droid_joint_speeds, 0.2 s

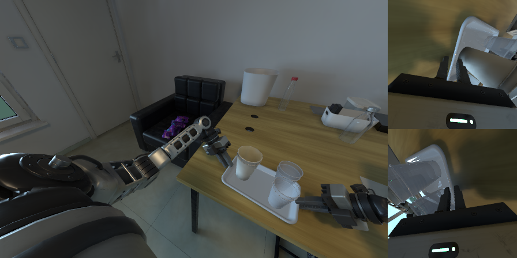R joints 48 36 -53 80 94 -70 -154, 495 -98 23, -1 68 -73, 0 -73 -68, 11. L joints 33 25 -16 78 74 -95 -163, 495 168 23, 0 -69 -73, 0 -73 69, 19. Torso joints 331. Base. Head 38 35. Camera 109 54 472, 65 50 -57, 62 -79 0

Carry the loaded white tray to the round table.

[0.07, 0.00, -0.09, 0.13, -0.21, 0.01, 0.24, 0.80, 0.03, 0.02, -0.09, 0.11, -0.13, -0.01, 0.11, 0.80, 0.000, 0.000, 0.000, 0.00, 0.00, 0.00]
